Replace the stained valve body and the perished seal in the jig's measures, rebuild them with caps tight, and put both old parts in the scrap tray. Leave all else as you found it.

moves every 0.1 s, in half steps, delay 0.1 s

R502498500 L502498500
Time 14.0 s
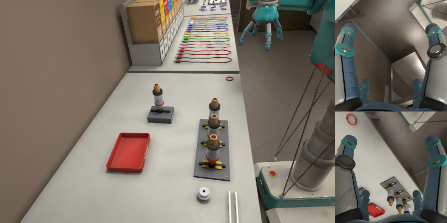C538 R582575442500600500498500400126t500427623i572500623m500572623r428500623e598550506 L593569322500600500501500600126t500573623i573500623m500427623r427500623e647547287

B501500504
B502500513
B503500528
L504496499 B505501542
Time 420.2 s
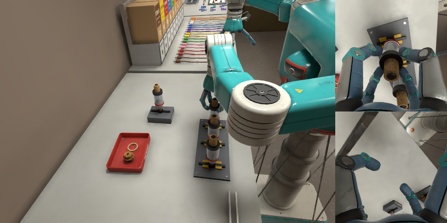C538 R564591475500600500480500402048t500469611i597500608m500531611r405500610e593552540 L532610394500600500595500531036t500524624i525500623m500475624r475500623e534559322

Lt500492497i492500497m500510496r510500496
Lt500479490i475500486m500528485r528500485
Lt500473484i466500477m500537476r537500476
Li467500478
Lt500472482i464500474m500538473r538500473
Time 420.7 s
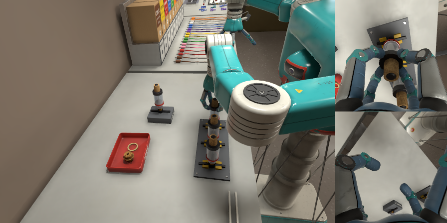C538 R564591475500600500480500402048t500469611i597500608m500531611r405500610e593552540 L532610394500600500595500532031t500521622i522500622m500477623r477500623e534559322

Lt500470479i461500470m500541468r541500468
L502494500t500467476i459500465m500544463r544500463
Lt500468477
hold
Li459500466
L502492500
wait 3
L502494500502508500500
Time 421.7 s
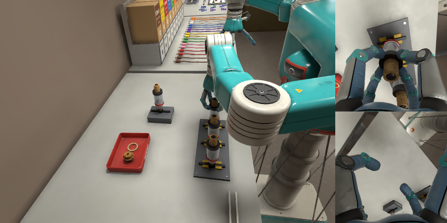C538 R564591475500600500480500402048t500469611i597500608m500531611r405500610e593552540 L532610394500600500595500532031t500521622i522500622m500477623r477500622e534559322

L502494500502516500500
L500494500500520500500
L500494500500520500500
L502494500500514500500
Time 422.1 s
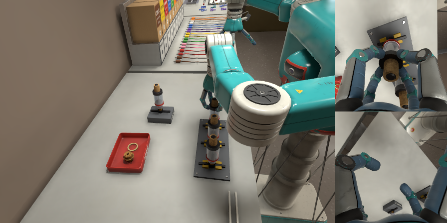C538 R564591475500600500480500402048t500469611i597500608m500531611r405500610e593552540 L532610394500600500597500523031t500521622i522500622m500476623r477500622e535559322

hold
hold
L502494500500510500500
L500494500500516500500
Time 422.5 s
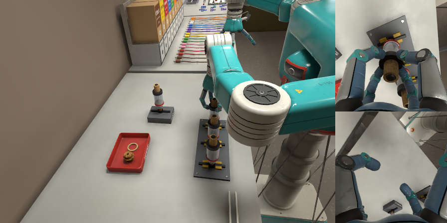C538 R564592475500600500480500402048t500469611i597500608m500531611r405500610e593552540 L531610394500600500598500519031t500520622i521500622m500476623r477500623e534559322

L500494500500518500500
L502494500502518500500t500470479i461499467m499545463r544499463
L502494500502518500500
L502494500500518500500t500471480i462499468m499546462r545499462
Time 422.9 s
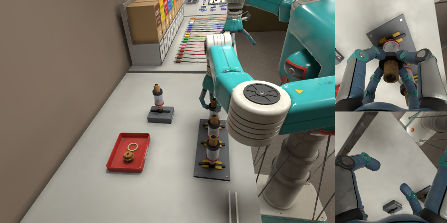C538 R564591475500600500480500402048t500469611i597500608m500531611r405500610e593552540 L531610394500600500600500510031t500520621i520500621m500475623r476500623e535560322

Li462499469m499546462r545499463
Li461499468m499546461r544499462
Li461498468m499546461r544499462
Li461498468m498546462r544498463
